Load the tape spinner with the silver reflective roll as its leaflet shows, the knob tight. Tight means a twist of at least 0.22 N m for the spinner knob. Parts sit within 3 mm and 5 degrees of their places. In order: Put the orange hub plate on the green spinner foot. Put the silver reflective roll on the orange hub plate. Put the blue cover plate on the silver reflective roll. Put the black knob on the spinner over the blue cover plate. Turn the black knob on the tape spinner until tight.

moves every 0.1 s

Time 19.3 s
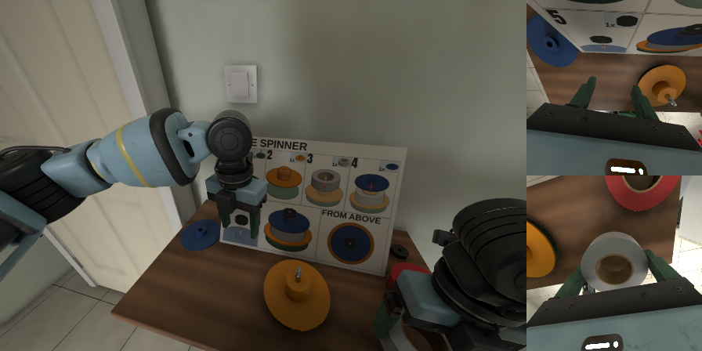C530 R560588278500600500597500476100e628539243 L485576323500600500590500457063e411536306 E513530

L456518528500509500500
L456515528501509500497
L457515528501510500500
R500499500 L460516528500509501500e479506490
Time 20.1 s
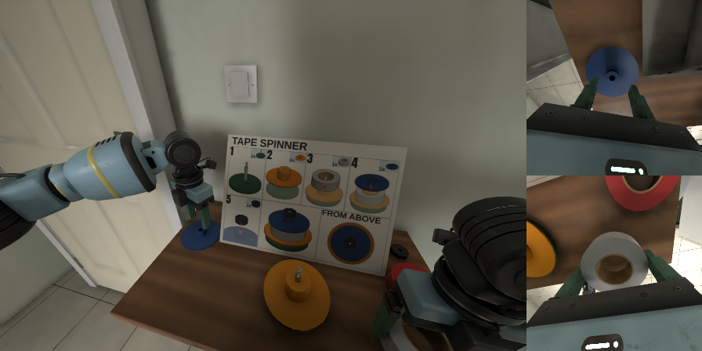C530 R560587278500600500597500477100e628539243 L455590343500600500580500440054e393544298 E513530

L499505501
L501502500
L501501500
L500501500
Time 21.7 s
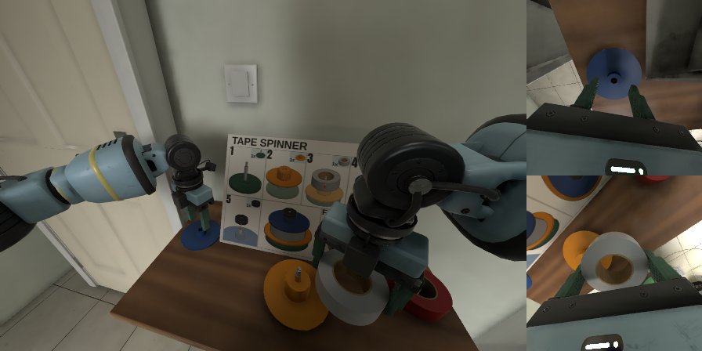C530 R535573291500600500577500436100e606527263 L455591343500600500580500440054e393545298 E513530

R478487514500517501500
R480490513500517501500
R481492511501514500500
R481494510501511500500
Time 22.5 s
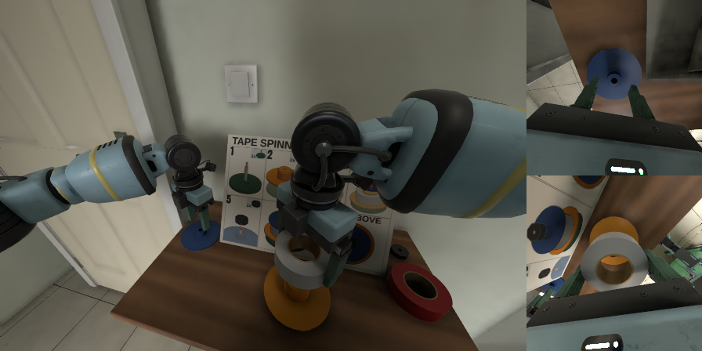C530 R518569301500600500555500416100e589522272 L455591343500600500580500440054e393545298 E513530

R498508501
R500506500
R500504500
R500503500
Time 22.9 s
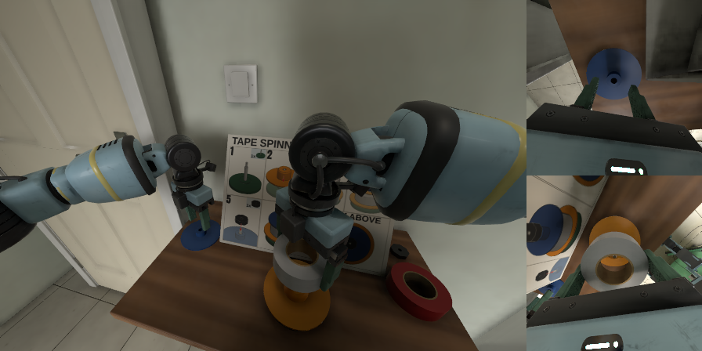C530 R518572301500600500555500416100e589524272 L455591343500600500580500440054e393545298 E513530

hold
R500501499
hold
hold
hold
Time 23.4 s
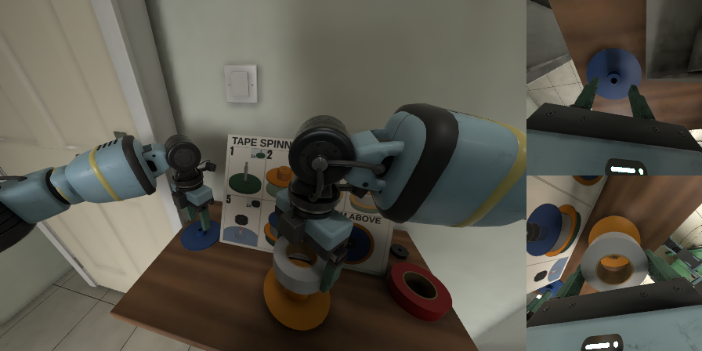C530 R518573301500600500555500417100e589524272 L455591343500600500580500440054e393545298 E513530

R500505500
R501512499
R502521499
R501527499
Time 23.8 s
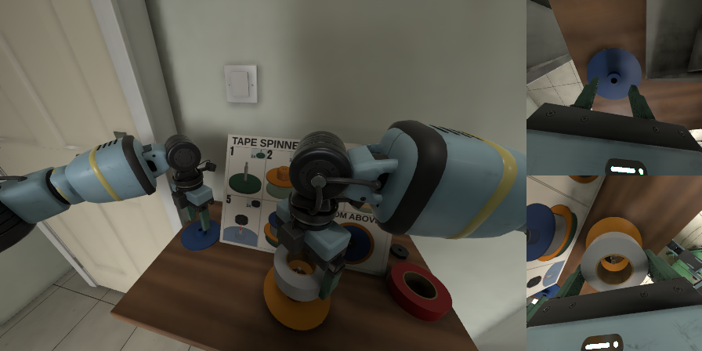C530 R518579301500600500555500417100e590527273 L455591343500600500580500440054e393545298 E513530

R500525500
R499519500
R499519500
R499522499
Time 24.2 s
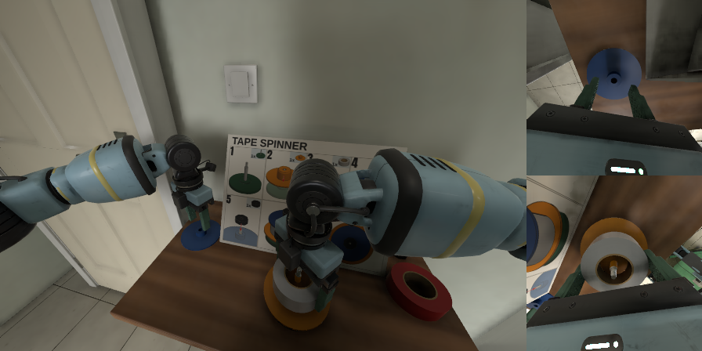C530 R518588301500600500555500416100e590532274 L455591343500600500580500440054e393545298 E513530

R499518499
R500511499
R500504500
hold
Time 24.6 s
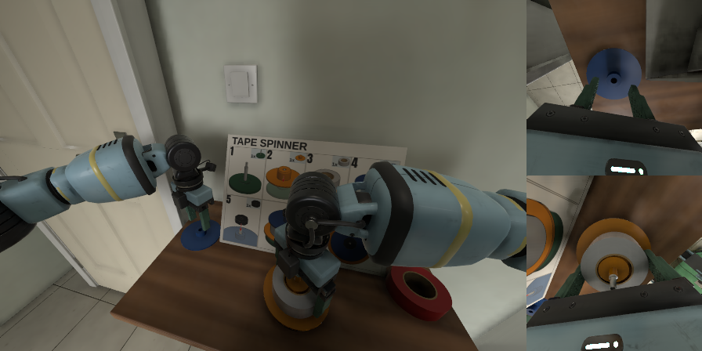C530 R518593301500600500555500417100e590535274 L455591344500600500580500440054e393545298 E513530

hold
hold
R500502500500500500514 L500504500
L499510500
R500501500 L498516499
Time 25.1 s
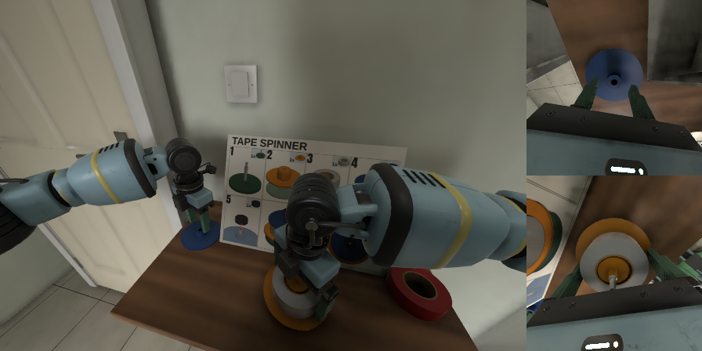C530 R518593301500600500555500417110e590536274 L454594343500600500580500440054e393546298 E513530

L498519498
L499516499
R500499500 L500511500500500500466
R500493500
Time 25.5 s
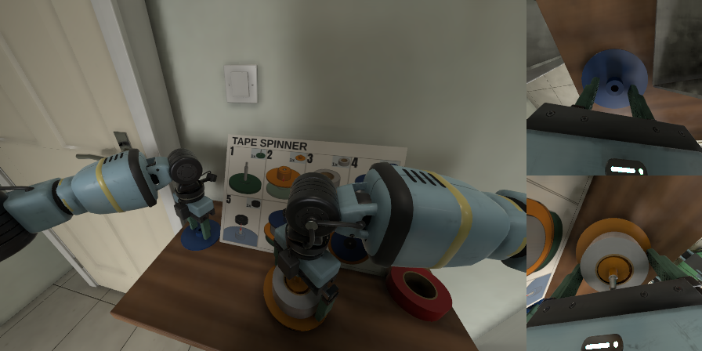C530 R518593301500600500555500417110e590536274 L454600343500600500580500440044e392549298 E513530

R500487501
R501481501e500486499
R504479500
R516481498
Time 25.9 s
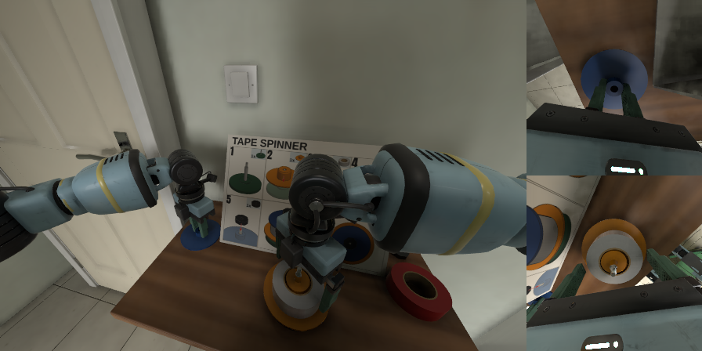C530 R519586301500600500555500417110e591531273 L454600343500600500580500440027e392549298 E513530

R527487496500501500497
R529491496500504500500 L500495499
R526495496500507500494 L499489498
R524497497500512500500 L497480498
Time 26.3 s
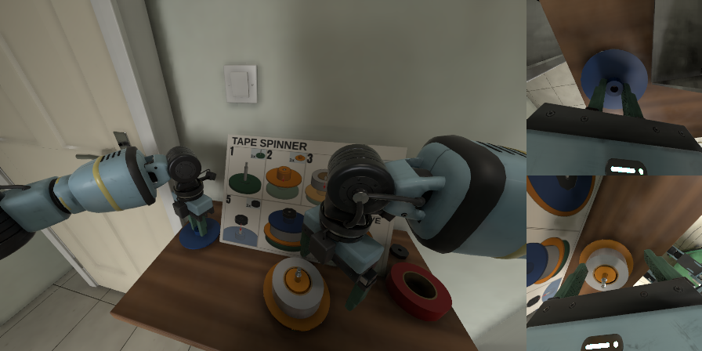C530 R531581299500600500548501412101e601529268 L454597342500600500580500440027e392548298 E513530

R525497497499517500494 L495474497e495487497
R528496494499519499500 L495475497e497487498
R532496492500519499494 L497483497e497493498
R537496491500519500500 L498491499e500496500
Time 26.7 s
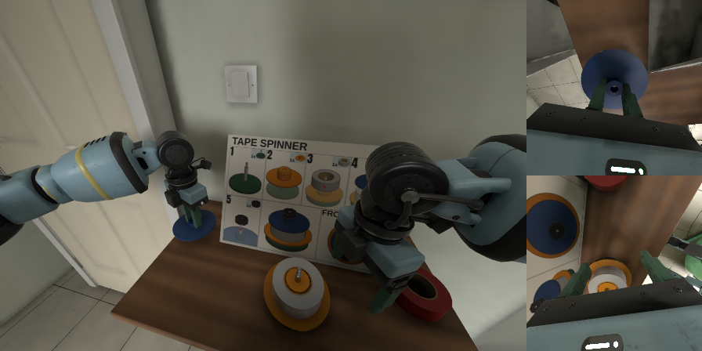C530 R544580297500600500522500403089e610528261 L452588341500600500580500440027e390544297 E513530

R541497491500519500494
R543496491500518500500e528498470
R544497491500518500494
R544497493500519500500
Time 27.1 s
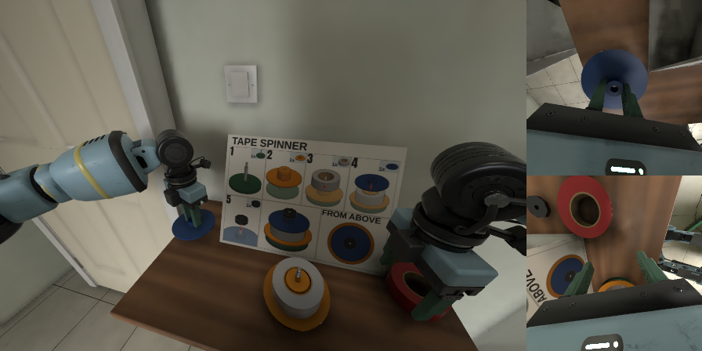C530 R563578293500600501495500400077e623529248 L452588341500600500580500440027e390543297 E513530

R545497494499519500495
R545496493499518500500
R542496493500517499500
R532497495500513499500e511500478
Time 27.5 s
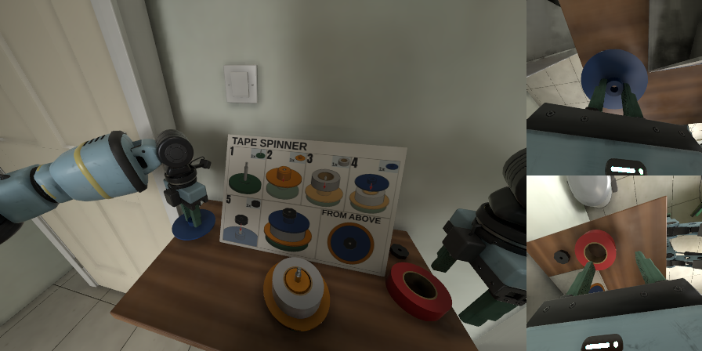C530 R581577290500600500469500405072e632531235 L452588341500600500580500440027e390543297 E513530

R520498498500508499500
R509499500
R503500500500501500503
hold
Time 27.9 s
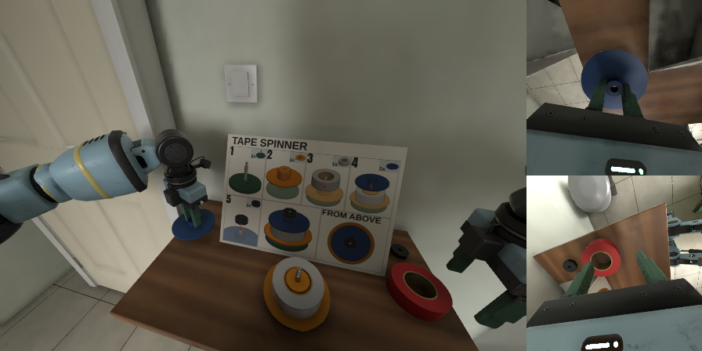C530 R585576290500600500464500407075e633531231 L452588341500600500580500440027e390543296 E513530

R500500500500500500494
hold
hold
hold
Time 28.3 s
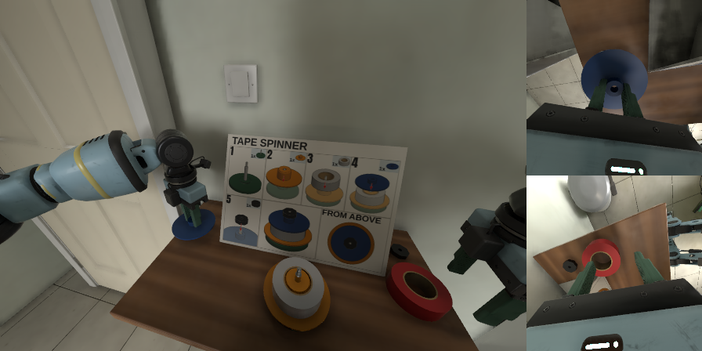C530 R585576290500600500464500407069e633531231 L452588341500600500580500440027e390543297 E513530

R500500500500513500500 L498497493
R500500500500528500500 L497494485
R500500500500541500500 L505488476
R500500500500549500500e499496500 L517484468
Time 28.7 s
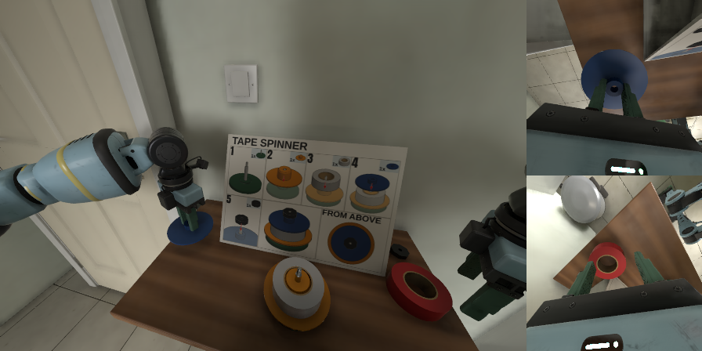C530 R585576290500600500426500432069e634531231 L453584334500600500580501440027e388543295 E513530

R500501500500554500500 L530482466
R500501500500554500500e499494499 L539483469
R500500500500554500500 L544486474e529488516
R500499501500554500500 L547488477
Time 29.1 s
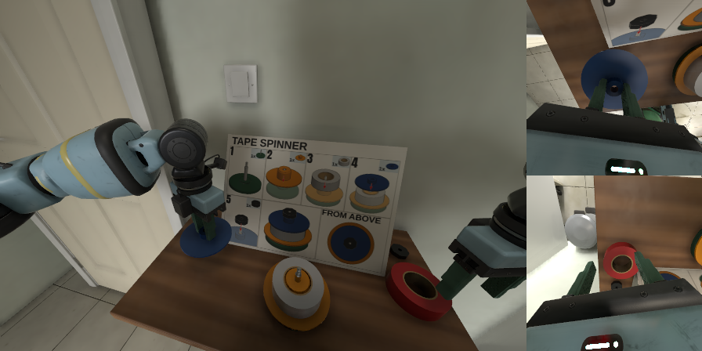C530 R585577290500600500400500506069e633529230 L470578321499600500580501440027e396539300 E513530

R500500501500554500500 L550490478
R501501500500553500500 L552491479
R501501500500545500500e501500498 L551490479e545489513
R500500501500535500503 L550489479e546486511
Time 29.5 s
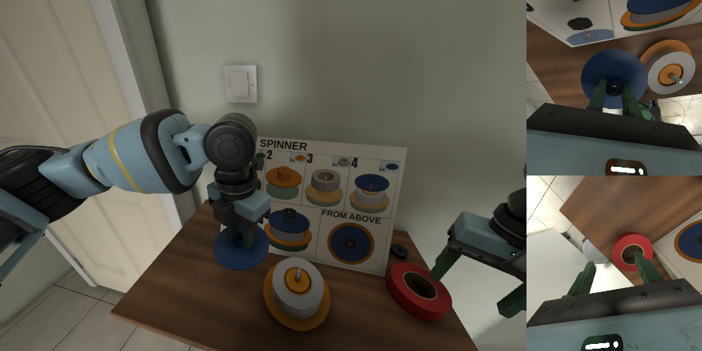C530 R585577290500600500429500570069e633528230 L492573312499600500580501440027e414535306 E513530

R500501505499522501500 L551491478
R502502511498511503494 L550493478
R503507521497508504500e493499514 L546496479
R502510531497511504486 L538498483
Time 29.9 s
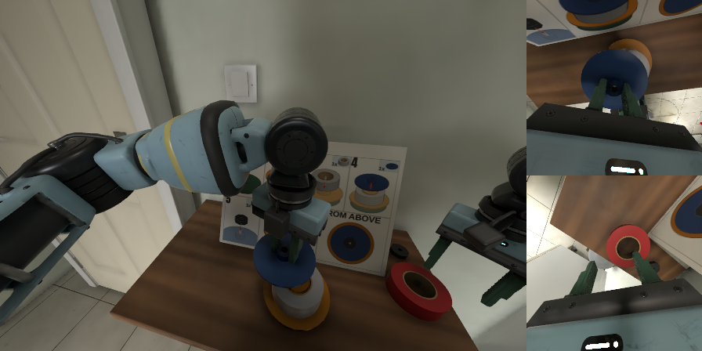C530 R586579297495600497444500583059e631528233 L512571303499600500580501440027e435531309 E513530

R502511536498514504500 L525502489
R504511537498516503495 L512505495
R504510534499516503500 L504506499
R504510531500515502497 L501505500
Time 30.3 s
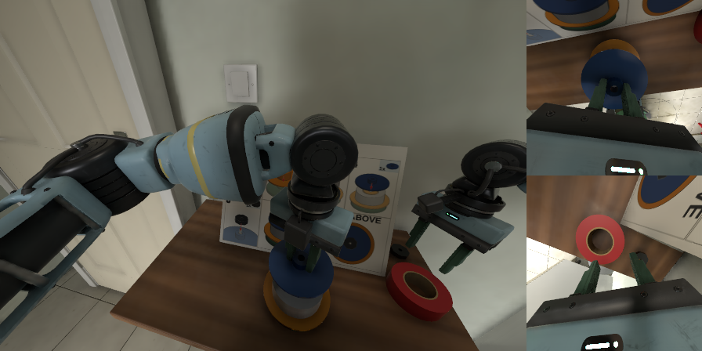C530 R587583312489599495465500594050e626530243 L517573301500600500580500440027e442531308 E513530

R504510529500513501500 L500504500
R504510527500511500500 L499503499
R505511526501506500500 L499502499
R505512523 L500501500
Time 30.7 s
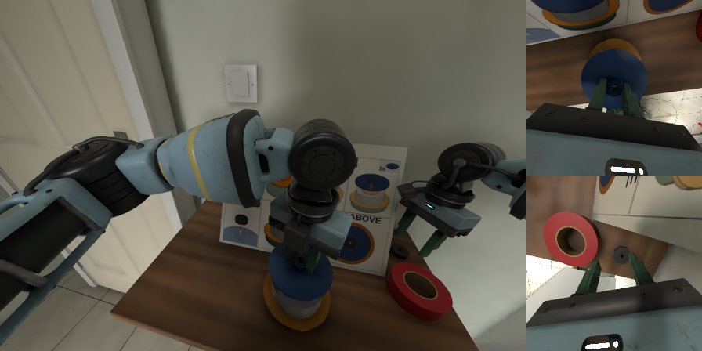C530 R589588323488599497477500597051e621532251 L517574300500600500580500440027e442532308 E513530

R503510515
R501508506
R500505500
hold
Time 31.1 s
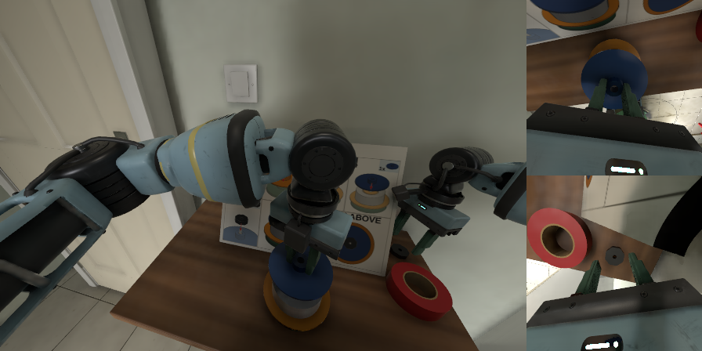C530 R590591326488599497477500597051e619534254 L517574300500600500580500440027e442532309 E513530

hold
L500500500
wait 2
L500504500
L500508500
L500512500
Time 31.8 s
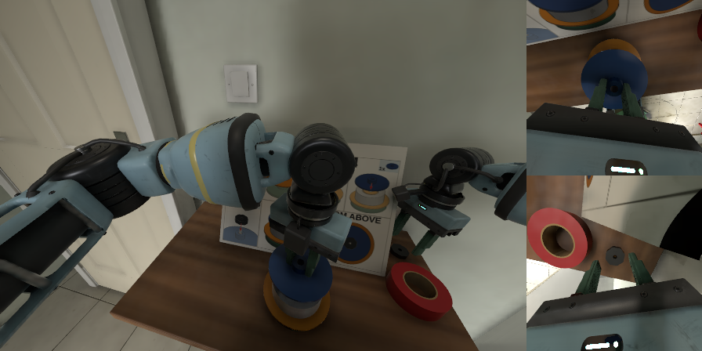C530 R590591326488599497477500597051e619534254 L517575300500600500580500440027e442533309 E513530

L501514500e497505501
L500516500e498506501
Re499496500 L500515500e499507501
L500513500e497506501
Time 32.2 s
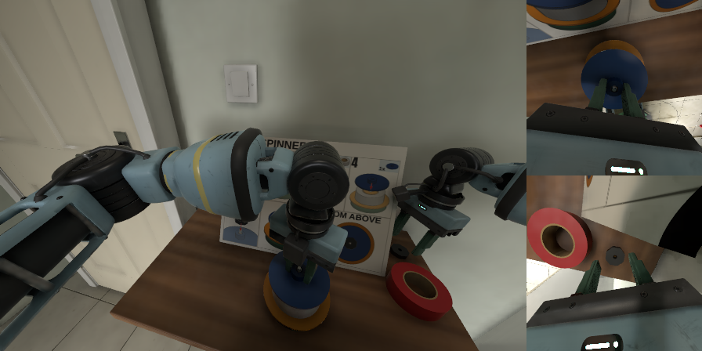C530 R590591326488599497477500597051e619533254 L517582301500600500580501440027e441536309 E513530

L500510499
L500506499
hold
hold
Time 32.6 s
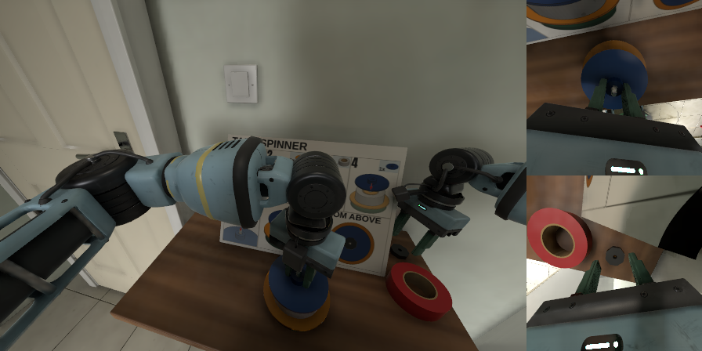C530 R590591326488599497477500597051e619533254 L518585301500600500580500440027e441537309 E513530

R500504500 L500501499500500500522
R500509500
R500516500
R501520500
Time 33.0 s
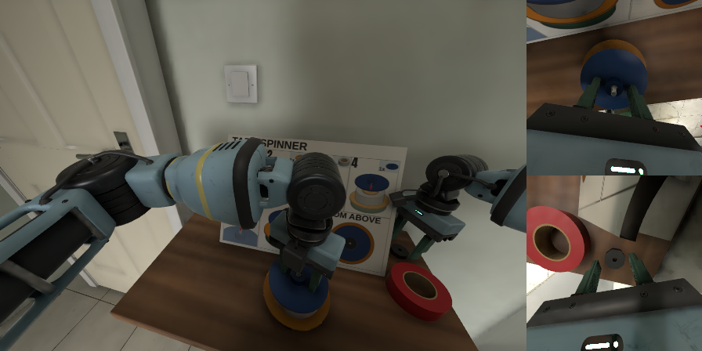C530 R590596326488599497477500597051e619535254 L517585300500600500580500440049e441537309 E513530

R501518500
R500512500500500500475 L500498501
R500506500 L499493501
L498486501
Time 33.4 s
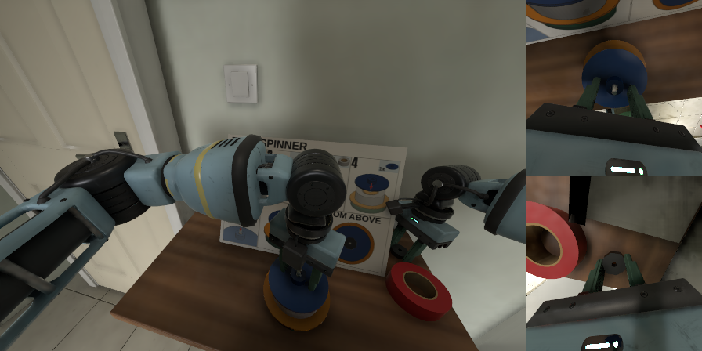C530 R590600326488599497477500597035e619537254 L517583301500600500580500440049e441537309 E513530

R500500500 L495476501
L490469501
L475470505
L461476509
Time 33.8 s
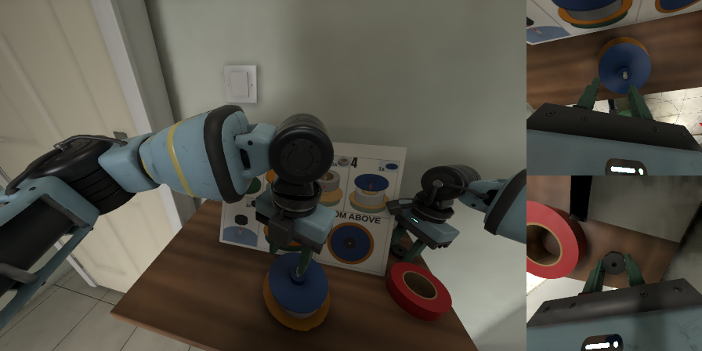C530 R590600326488599497477500597035e619537254 L509571302500600500580500440049e436531309 E513530

R500495500 L454484511e454493496
R500489500 L452490511e453497494
R502480497 L450496510e452496490
R503473494 L448500509e449496486
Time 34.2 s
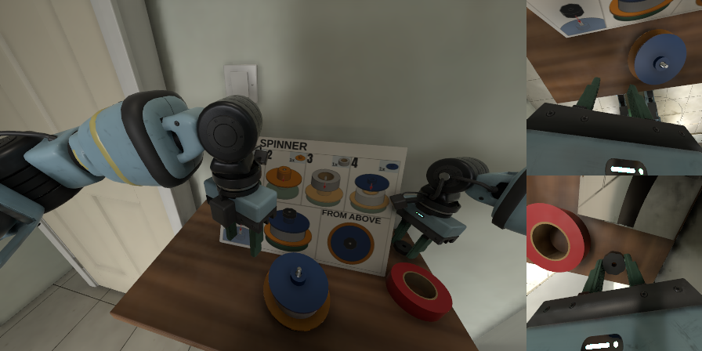C530 R590594325488599497477500597035e619535253 L488567307500600500580500440049e416529306 E513530

R503476493 L449502509e449499483
R501482495 L451502508
R501492497 L454503508
L460502507
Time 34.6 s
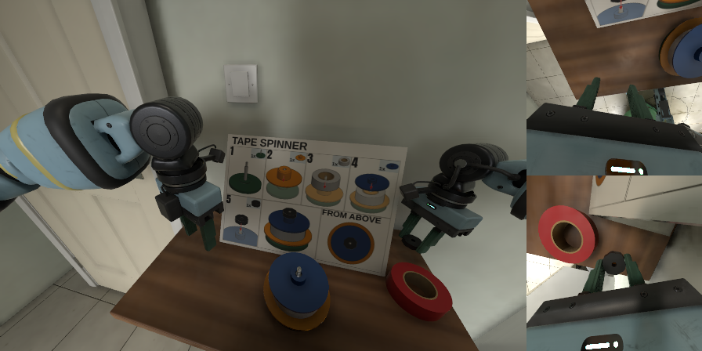C530 R591588323488599497477500597035e621532251 L468568310500600500580500440049e396531298 E513530

R500499500 L470502505
L481502504
L492501502
L498500501
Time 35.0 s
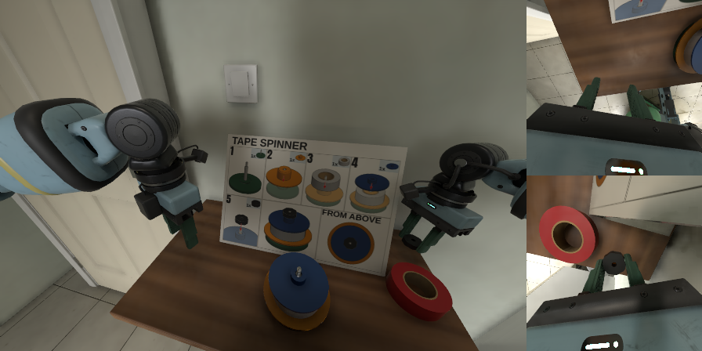C530 R591588323488599497477500597035e621532251 L461569312500600500580500440049e388533294 E513530

hold
hold
R501496496
R500491489
R497483479
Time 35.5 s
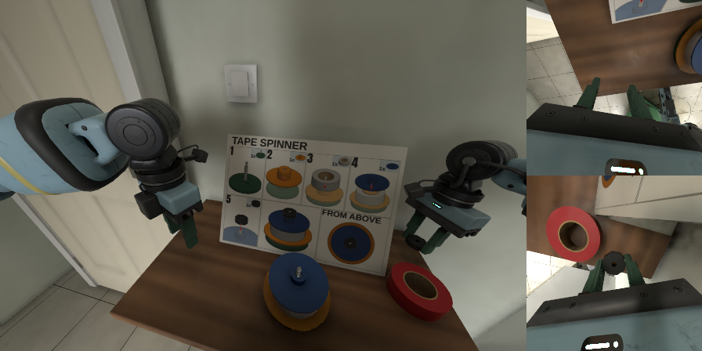C530 R591585320489599498477500597035e622531249 L461569312500600500580500440049e388533294 E513530

R492478469500498500500
R488475462499490500500
R484477459499478500500
R481481460499464500500e507492485
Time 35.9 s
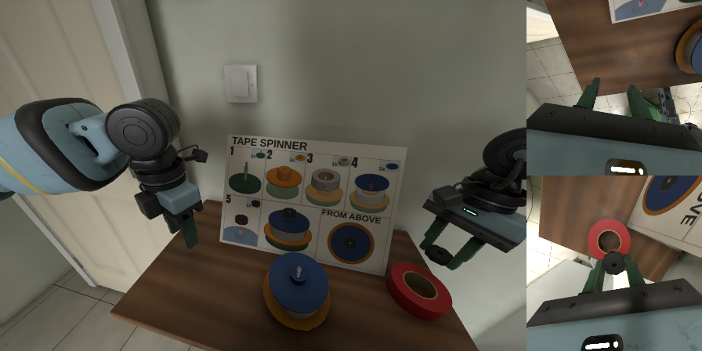C530 R585575304490599495456500590035e628528240 L461569312500600500580500440049e388533294 E513530

R478485464499452500500e502492493
R475488471499446500500e497494502
R473490479499443501500e493496510
R472494486499443501500e489497516
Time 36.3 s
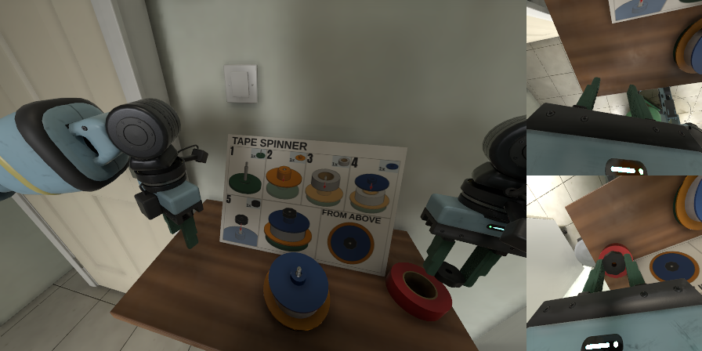C530 R575570293496599489405500530035e627525240 L461569312500600500580500440049e388533294 E513530

R471496492500444500500
R470498496500444500500
R469498499500444500500 L500500500
R469499501500444500500e480498523
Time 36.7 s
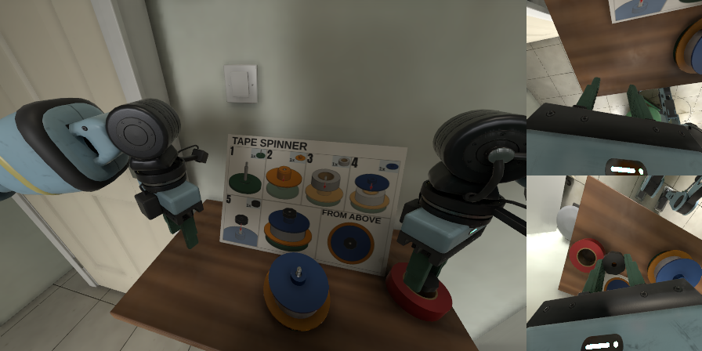C530 R561569291506599490414500449035e620525249 L461569312500600500580500440049e388533294 E513530

R469500503500444500500e479497522
R470500504500444500500e479500521
R470500505500444501500e479494517
R470499506500444501500e479490514
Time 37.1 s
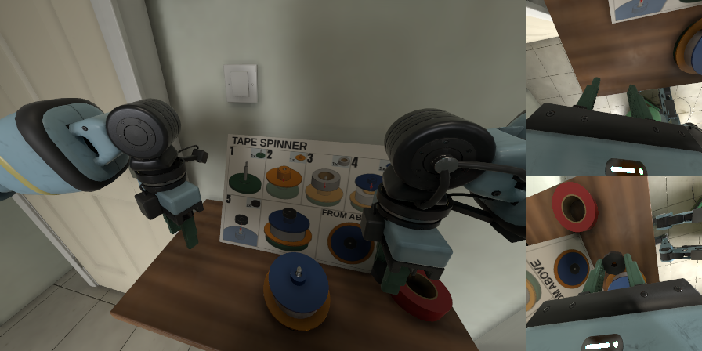C530 R548569293512599498480500402035e611523258 L461569312500600500580500440049e388533294 E513530

R470498507500444500500e481495514
R469500508500443500500e480502516
R468500509500443500500e480505516
R469500510500444500500e482506514
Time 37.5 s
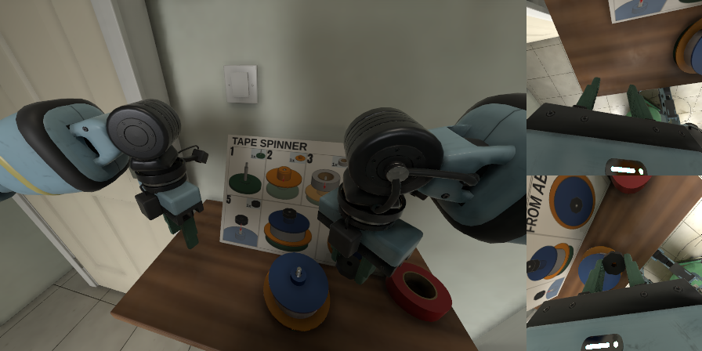C530 R535569297510599507560500420035e602523265 L461569312500600500580500440049e388533294 E513530

R470500509500444500500
R471501508500443501500
R472502507500444501500
R476503506500449500500
